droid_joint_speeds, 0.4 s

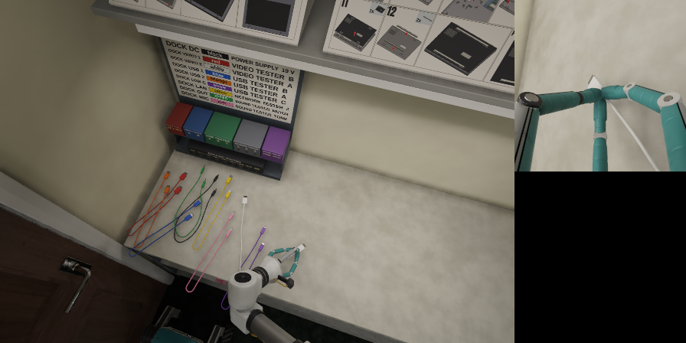R joints 71 61 -121 120 2 -80 -54, 565 -373 55, 67 -42 -61, -52 33 -79, 0, tips 0 -4 199, 6 4 199, -6 4 199. Torso joints 465. Base. Camera 300 -313 1097, 44 15 -88, 34 -94 1

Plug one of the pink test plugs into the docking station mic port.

[-0.11, -0.08, 0.01, -0.17, 0.00, 0.03, 0.12, 1.00, 0.000, 0.000, 0.000, 0.000, 0.000, 0.000, 0.000, 0.000, 0.000, 0.000, 0.000, 0.000, 0.000]
